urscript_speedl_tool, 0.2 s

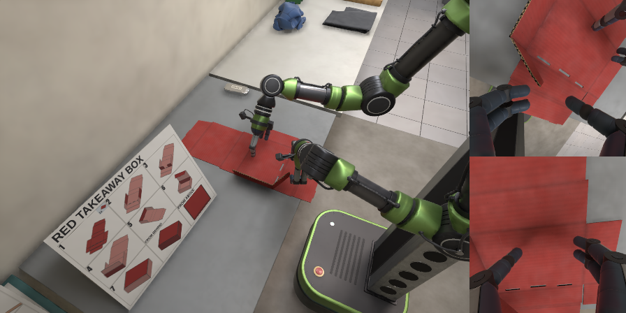R 89 807 743, 0 100 1, 45 -1 89, 80, tips 0 -49 146, 12 48 147, -12 48 147. L 196 767 596, -7 96 29, -4 -29 96, 48, tips 0 33 129, 12 -32 131, -12 -32 131. Base. Camera 847, 0 76 65, 100 0 0

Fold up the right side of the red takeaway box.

speedl(in_tool([-0.065, 0.121, -0.041, 0.00, 0.00, 0.00]), a=5) # right
rq_move(93) # right
set_thumb([0.000, 0.000, 0.000]) # right
set_index([0.000, 0.000, 0.000]) # right
set_middle([0.000, 0.000, 0.000]) # right
speedl(in_tool([0.011, 0.050, -0.118, 0.00, 0.00, 0.00]), a=5) # left
rq_move(158) # left
set_thumb([0.000, 0.000, 0.000]) # left
set_index([0.000, 0.000, 0.000]) # left
set_middle([0.000, 0.000, 0.000]) # left
set_base([0.000, 0.000, 0.00])
